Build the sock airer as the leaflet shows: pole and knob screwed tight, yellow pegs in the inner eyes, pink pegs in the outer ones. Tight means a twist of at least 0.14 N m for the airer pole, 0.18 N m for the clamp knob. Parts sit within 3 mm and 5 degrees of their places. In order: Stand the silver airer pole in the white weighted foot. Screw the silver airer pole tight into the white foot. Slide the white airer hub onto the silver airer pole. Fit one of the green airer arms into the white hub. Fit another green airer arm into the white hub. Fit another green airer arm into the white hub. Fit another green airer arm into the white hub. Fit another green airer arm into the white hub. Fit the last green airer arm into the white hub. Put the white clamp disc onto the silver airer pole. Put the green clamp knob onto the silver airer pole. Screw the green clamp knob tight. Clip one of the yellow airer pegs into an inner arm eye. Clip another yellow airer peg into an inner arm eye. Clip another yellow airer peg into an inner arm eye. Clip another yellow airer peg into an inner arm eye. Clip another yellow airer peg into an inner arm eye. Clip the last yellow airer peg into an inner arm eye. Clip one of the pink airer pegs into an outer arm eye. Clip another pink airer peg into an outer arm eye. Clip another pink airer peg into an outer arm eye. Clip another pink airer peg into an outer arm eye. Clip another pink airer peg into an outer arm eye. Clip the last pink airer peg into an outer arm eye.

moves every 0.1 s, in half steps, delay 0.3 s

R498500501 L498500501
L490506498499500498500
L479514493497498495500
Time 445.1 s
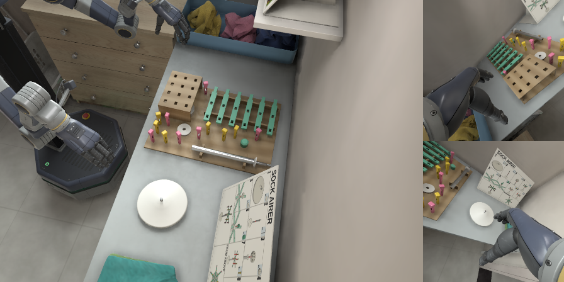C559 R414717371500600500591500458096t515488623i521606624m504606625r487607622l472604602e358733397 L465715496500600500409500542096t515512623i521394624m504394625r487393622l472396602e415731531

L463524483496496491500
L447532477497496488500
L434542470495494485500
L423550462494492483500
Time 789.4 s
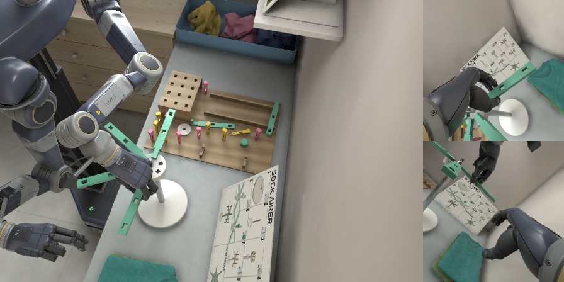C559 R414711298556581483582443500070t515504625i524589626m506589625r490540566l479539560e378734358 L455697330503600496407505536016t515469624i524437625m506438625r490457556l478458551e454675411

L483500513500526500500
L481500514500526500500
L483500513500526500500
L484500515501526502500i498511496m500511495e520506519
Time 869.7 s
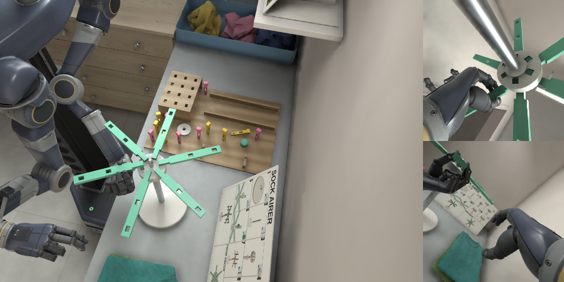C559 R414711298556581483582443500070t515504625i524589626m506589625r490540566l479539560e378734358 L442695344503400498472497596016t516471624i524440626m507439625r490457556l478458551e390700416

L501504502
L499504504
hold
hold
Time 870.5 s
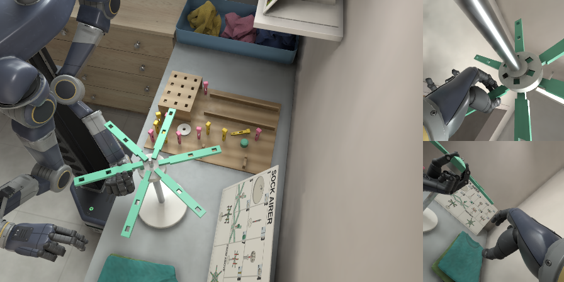C559 R414711298556581483582443500070t515504625i524589626m506589625r490540566l479539560e378734358 L442696344503400498472497596016t516471624i524440626m507439625r490457556l478458551e390700416

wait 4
L501504502
L501506502
L501508502
L501508502
L501508504
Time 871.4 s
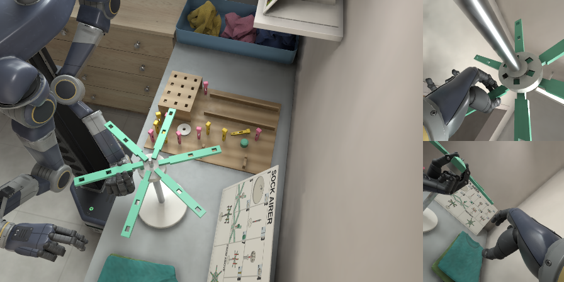C559 R414711298556581483582443500070t515504625i524589626m506589625r490540566l479539560e378734358 L443696344503400498472497596016t515471624i524440626m507439625r490457556l478458551e390700416

L501510504
L499512502
L499512502
L501510502
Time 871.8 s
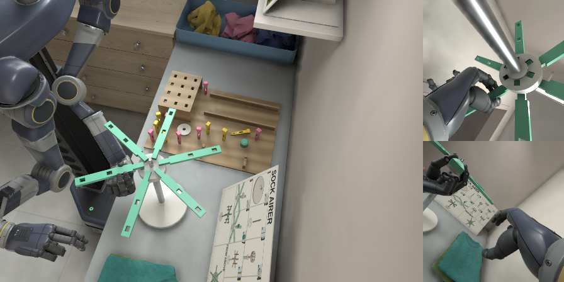C559 R414711298556581483582443500070t515504625i524589626m506589625r490540566l479539560e378734358 L443697344503400498472497596016t516471624i524440626m507439625r490457556l478458551e391701416

L501508502
L499506502
L499506502
hold
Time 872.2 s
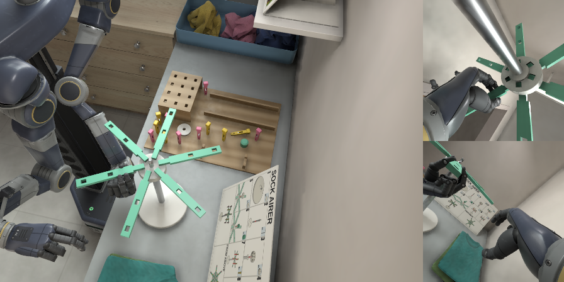C559 R414711298556581483582443500070t515504625i524589626m506589625r490540566l479539560e378734358 L443699344503400498472497596016t515471624i524440626m507439625r490457556l478458551e393702416

L501504502
hold
L499504502
hold
hold
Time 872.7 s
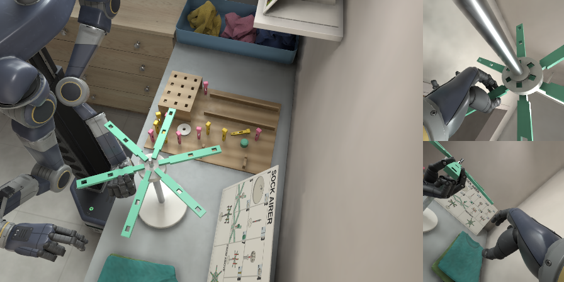C559 R414711298556581483582443500070t515504625i524589626m506589625r490540566l479539560e378734358 L443700344503400498472497596016t515471624i523440626m507439625r490457556l478458551e393703416

hold
hold
hold
L499504502
L499506502
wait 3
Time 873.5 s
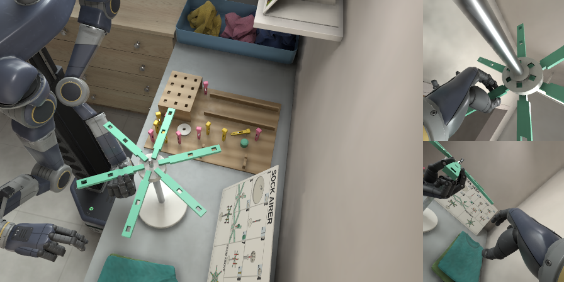C559 R414711298556581483582443500070t515504625i524589626m506589625r490540566l479539560e378734358 L442700344503400498472497596016t516471624i524440626m507439625r490457556l478458551e393703416

Lt501487496i499508497m499506498
Lt500498500i500501500m500501500
Lt500501500i500499500m500499500
Lt500502500i500497500m500497500
Lt500503500i500496500m500496500
Lt500505500i500492500m500493500r500501501l500501501
Lt500512500i500486500m500486500r500500503
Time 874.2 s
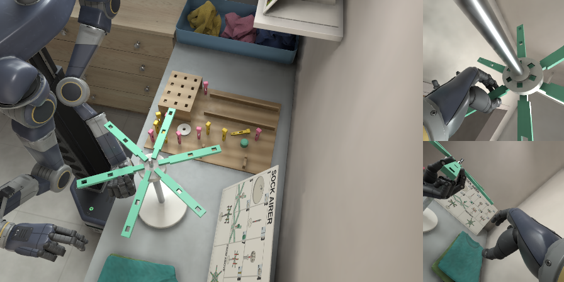C559 R414711298556581483582443500070t515504625i524589626m506589625r490540566l479539560e378734358 L442701344503400498472497596020t516473625i524438626m506438626r490457556l478458551e393703416

Lt500509500r500502506l501502505
Lr500501503l501501503
Lr500503504l501501506
Lr500502504
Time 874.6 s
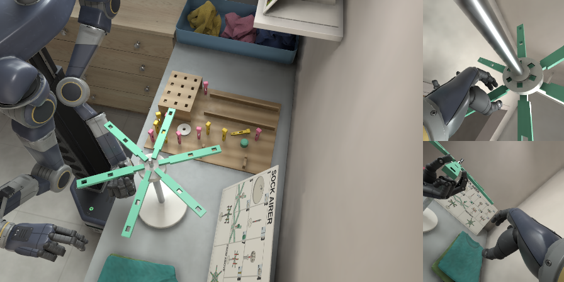C559 R414711298556581483582443500070t515504625i524589626m506589625r490540566l479539560e378734358 L442701344503400498472497596039t516481625i524427626m506427626r490457558l478459552e393703416

Ll500501504
hold
Lr500499501
Lr500499501
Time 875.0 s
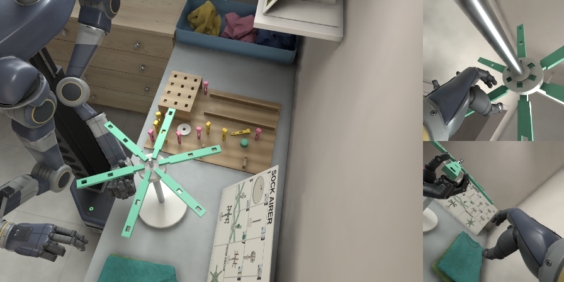C559 R414711298556581483582443500070t515504625i524589626m506589625r490540566l479539560e378734358 L442701344503400498472497596047t516484624i524422626m506422626r490461564l479461558e393703416

hold
Lr500500501
Le500510508
Le499522517
Le498528523
Le499530525
L501502502e502530527
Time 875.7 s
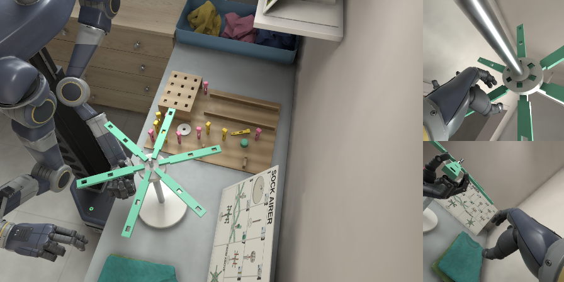C559 R414711298556581483582443500070t515504625i524589626m506589625r490540566l479539560e378734358 L442701344503400498472497596047t516484624i524422626m506422626r490460566l478461559e393704417

Le503532526
Le505530526
Le509528524
Le511526524
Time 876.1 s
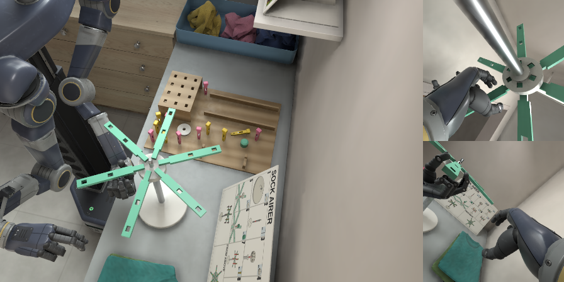C559 R414711298556581483582443500070t515504625i524589626m506589625r490540566l479539560e379733358 L442701344503400498472497596047t516484624i524422626m506422625r490460566l478461559e393710423

Le515526523
Le517524522
Le519524522
L499506502e514520521
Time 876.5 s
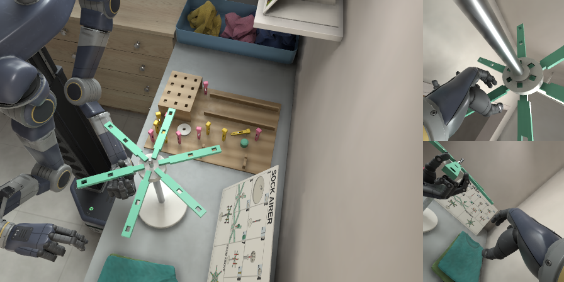C559 R414711298556581483582443500070t515504625i524589626m506589625r490540566l479539560e379734358 L442701344503400498472497596047t516484624i524422626m506422625r490460566l478461559e395716428

L495514504504500501500
L491524505511500503500
L485534506518500505500
L482544509524498505500
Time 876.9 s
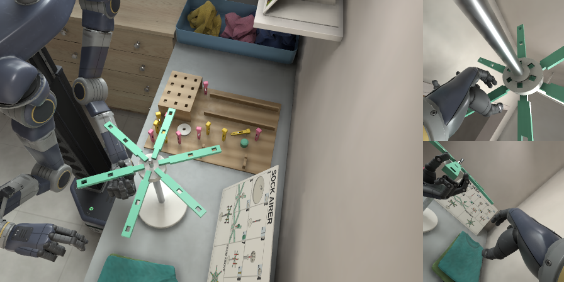C559 R414711298556581483582443500070t515504625i524589626m506589625r490540566l479539560e378734358 L442701344503400498472497596047t516484624i524422626m506422625r490460566l478461559e399721433

L473548506528494504500e474518553
L466550504529490500500
L460548505525484493500
L462544513521478486500
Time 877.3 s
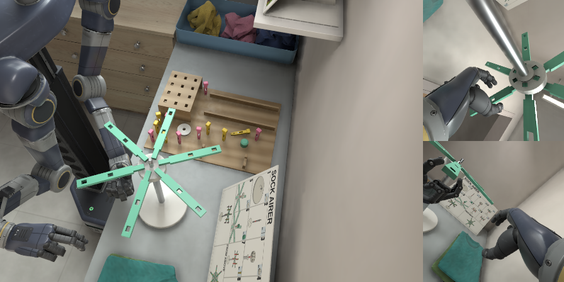C559 R414711298556581483582443500070t515504625i524589626m506589625r490540566l479539560e378734358 L440708344506401484471483594047t516484624i524422626m506422625r490460566l478461559e395724440

L477534534518476482500e485510542
L496522557515478481500
L515508581513480482500e478512573
L529498594512480484500e460500570
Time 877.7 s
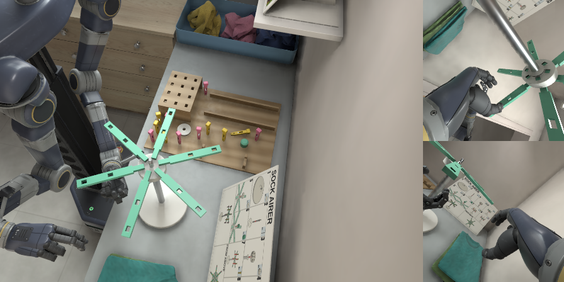C559 R414711298556581483582443500070t515504625i524589626m506589625r490540566l479539560e378734358 L432718345504406466459467585047t516484624i524422626m506422625r490460566l478461559e389726448

L534494596513480486500e452486558
L536494596513482486500e446476545
L539496597515484487500
L540498595521484492500
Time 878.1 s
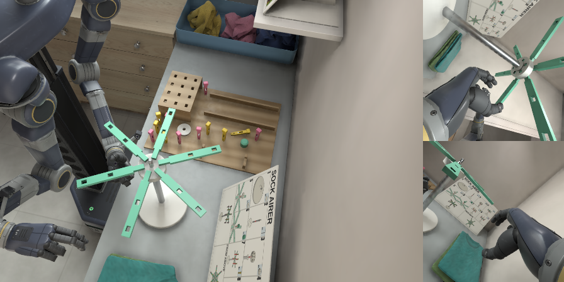C559 R414711298556581483582443500070t515504625i524589626m506589625r490540566l479539560e378734358 L434720360498411455442465573047t516484624i524422626m506422625r490460566l478461559e384728464

L546498587526486497500
L550502577529490500500
L551504568530492502500
L551506560532492503500
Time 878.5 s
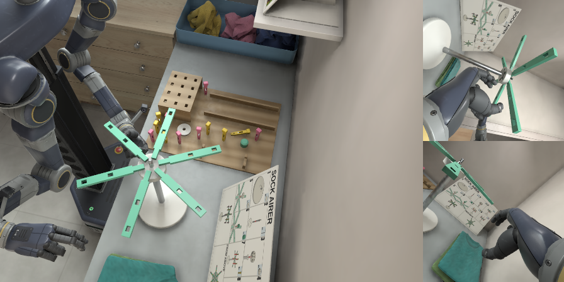C559 R414711298556581483582443500070t515504625i524589626m506589625r490540566l479539560e378734358 L442719380496418443430461560047t516484624i524422626m506422625r490460566l478461559e374723475

L548504557533492505500
L547500555532492503500
L546500551532492501500
L542498544530492497500
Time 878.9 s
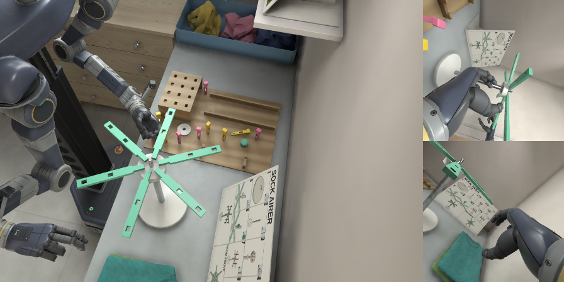C559 R414711298556581483582443500070t515504625i524589626m506589625r490540566l479539560e378734358 L453719395501434425426449544047t516484624i524422626m506422625r490460566l478461559e370720485

L536498537530490489500
L530496531528490483500
L526496526526492482500e509500516
L523496520525492478500
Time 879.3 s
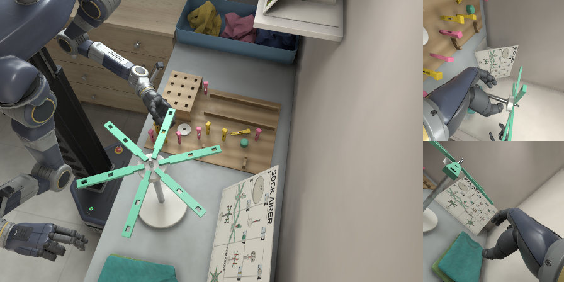C559 R414711298556581483582443500070t515504625i524589626m506589625r490540566l479539560e378734358 L463720406506455411424440526047t516484624i524422626m506422625r490460566l478461559e372719494

L520496519524492476500
L520496519523492479500
L520498517523492479500
L519496515524492476500
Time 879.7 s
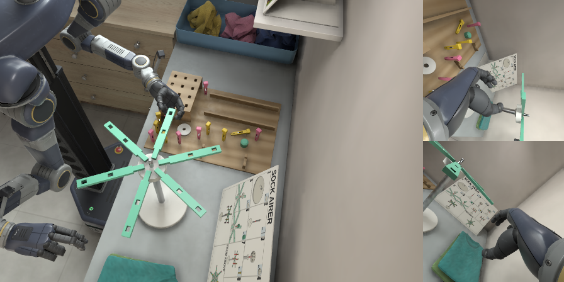C559 R414711298556581483582443500070t515504625i524589626m506589625r490540566l479539560e379733358 L469719411507473404415448508047t516484624i524422626m506422625r490460566l478461559e374719497

L520496517524492476500
L520496517525492478500
L519496515525492478500
L521494515523492479500
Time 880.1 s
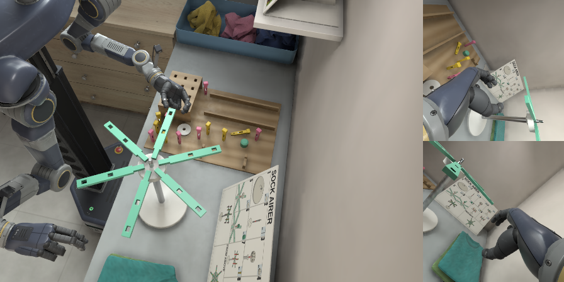C559 R414711298556581483582443500070t515504625i524589626m506589625r490540566l479539560e379734358 L474718415510490401407463495047t516484624i524422626m506422625r490460566l478461559e374719497

L522496517523492479500
L520498517524492476500
L519496515524494476500
L519496515525494478500
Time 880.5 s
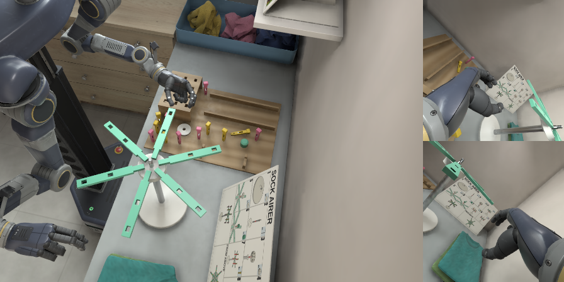C559 R414711298556581483582443500070t515504625i524589626m506589625r490540566l479539560e379734358 L479717418515506401403481484047t516484624i524422626m506422625r490460566l478461559e374720494

L517498514525494478500
L514502513525498478500
L512504511528504481500
L507508510527508484500
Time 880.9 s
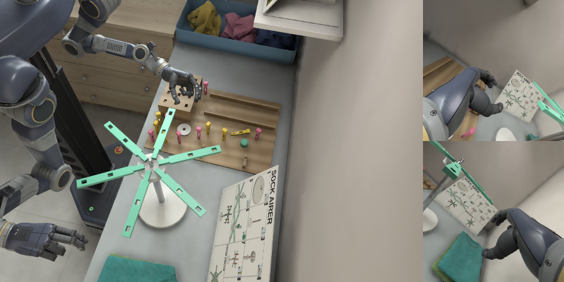C559 R414711298556581483582443500070t515504625i524589626m506589625r490540566l479539560e379734358 L483716422523522405403502477047t516484624i524422626m506422625r490460566l478461559e375722492

L500510506528514488500
L497514503526518490500
L497514503527520492500
L495516504527520494500
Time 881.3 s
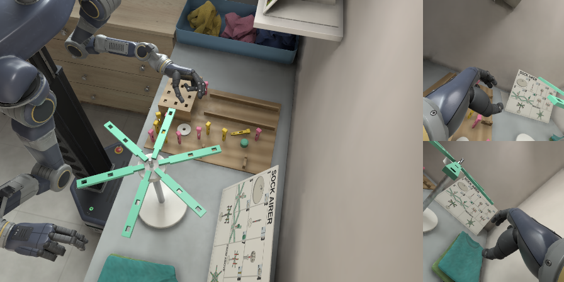C559 R414711298556581483582443500070t515504625i524589626m506589625r490540566l479539560e379734358 L486717424525537410404521482047t516484624i524422626m506422625r490460566l478461559e378723493

L494514502525520493500
L496514501525520493500
L496514501527520494500
L494516502527522494500
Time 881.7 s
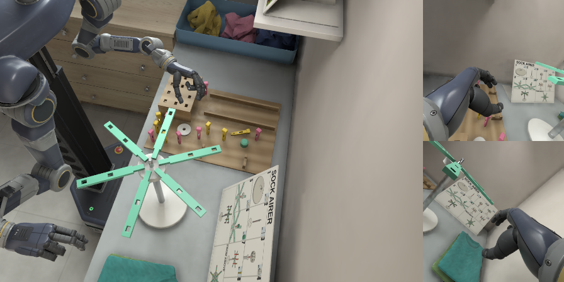C559 R414711298556581483582443500070t515504625i524589626m506589625r490540566l479539560e379734358 L485720425515554417404529501047t516484624i524422626m506422625r490460566l478461559e383726494

L494516500526522495500
L496516499527520494500
L496516499527520492500
L494516500525520493500
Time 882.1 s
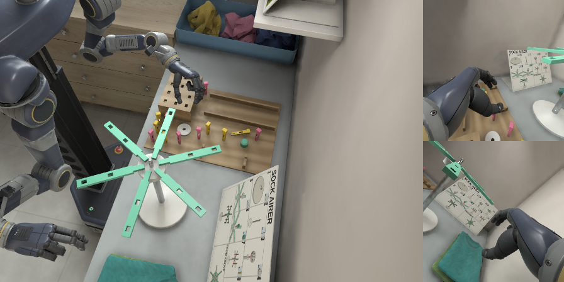C559 R414711298556581483582443500070t515504625i524589626m506589625r490540566l479539560e379734358 L484723426506569428408531522047t516484624i524422626m506422625r490460566l478461559e390729492

L492516502526520495500
L494516502527522494500
L496516499527522492500
L496516499527520492500
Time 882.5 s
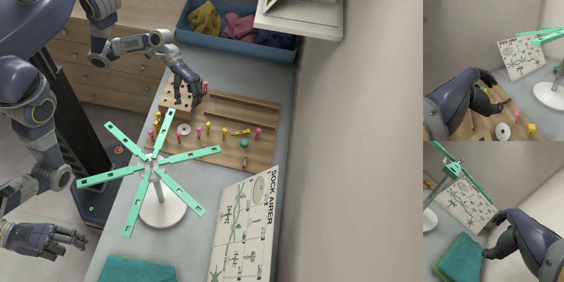C559 R414711298556581483582443500070t515504625i524589626m506589625r490540566l479539560e379734358 L482727426500582442414529542047t516484624i524422626m506422625r490460566l478461559e397732488

L494516500527520494500
L493516498527520494500
L493518498526520495500
L491518498525522493500
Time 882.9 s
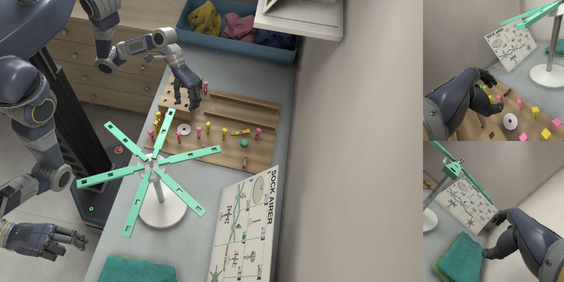C559 R414711298556581483582443500070t515504625i524589626m506589625r490540566l479539560e379734358 L481730427497592461424523560047t516484624i524422626m506422625r490460566l478461559e404735482

L491520498527522492500
L494528500525520493500
L494544500522516496500
L494554500518512497500
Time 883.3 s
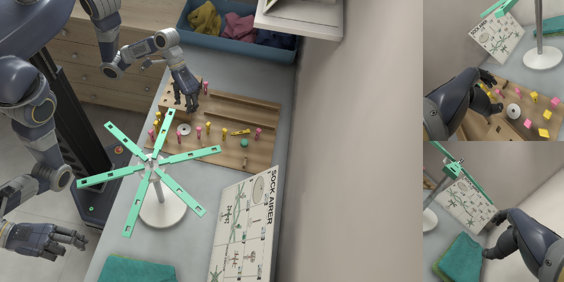C559 R414711298556581483582443500070t515504625i524589626m506589625r490540566l479539560e379734358 L480734427497598480436513575047t516484624i524422626m506422625r490460566l478461559e410736477

L496550499510508497500
L498536501503504497500
L499520502502502499500
hold
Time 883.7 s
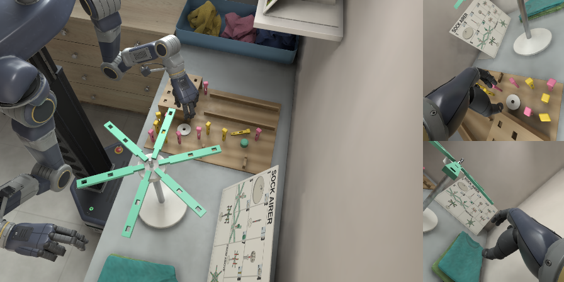C559 R414711298556581483582443500070t515504625i524589626m506589625r490540566l479539560e379734358 L478742427499600498446501584047t516484624i524422626m506422625r490460566l478461559e410736477

L500502500
hold
hold
hold
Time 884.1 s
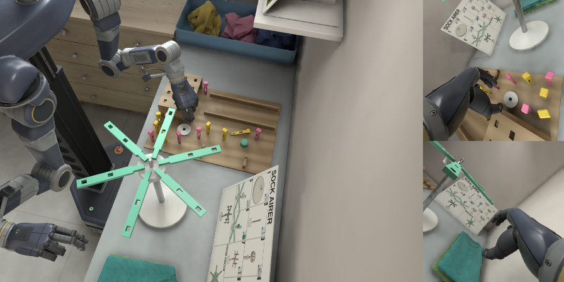C559 R414711298556581483582443500070t515504625i524589626m506589625r490540566l479539560e379734358 L478747427500600500448500585047t516484624i524422626m506422625r490460566l478461559e408735479

hold
L500502500
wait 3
Lt499501500i499498500m500502499
Lt500508501i498490501m499515492
Lt499518501i495481501m499526477
Lt500524499i494480499m500529460
Lt500519497i494483496m500518459
Li498491497m500507475
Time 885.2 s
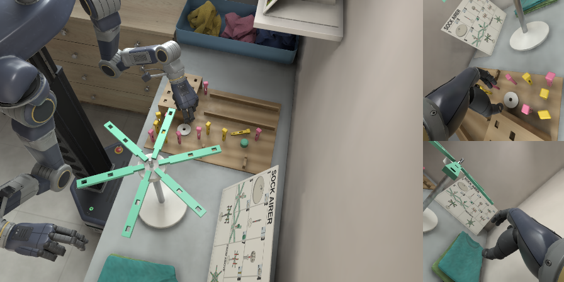C559 R414711298556581483582443500070t515504625i524589626m506589625r490540566l479539560e379734358 L478746427500600500448500585048t515486625i523419626m506427623r490460566l478461559e409735479

Li498493498m501502493
Lm501500497
Lt500501500
hold
